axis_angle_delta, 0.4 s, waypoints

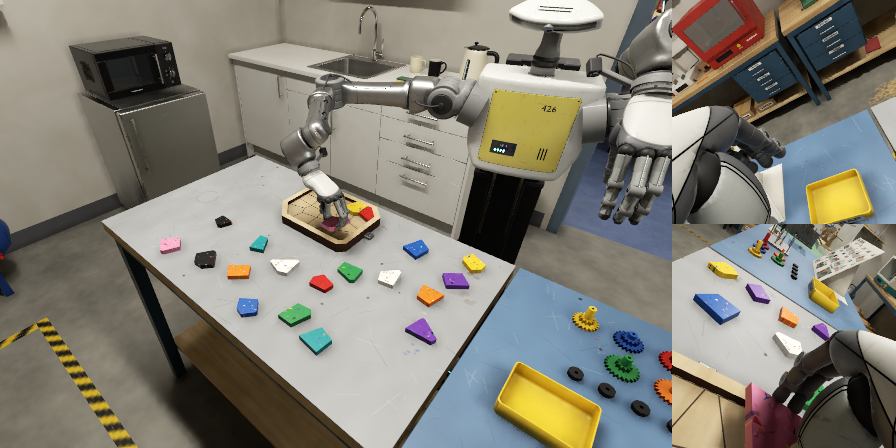R 459 -441 925, 3 13 -99, 41 90 13, 48, tips 13 19 134, 26 83 135, 7 83 135, -11 47 60. L 616 117 1239, 0 0 -100, -100 0 0, 104, tips 9 10 133, 25 -112 135, 7 -113 135, -11 -113 131. Base. Camera 1261 -58 1543, -74 -34 -58, -42 91 0

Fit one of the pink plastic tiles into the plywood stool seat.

right position: -0.7 1.7 -1.1; rotation: 0.09 -0.09 0.99 9.3; gripper: 3.3; thumb: 0.0 1.4 -0.3; index: -0.1 -0.7 -0.1; middle: 0.0 -0.7 -0.2; ring: 0.0 -0.1 0.0
left position: 0.0 0.0 0.0
base: 0.0 0.0 0.0
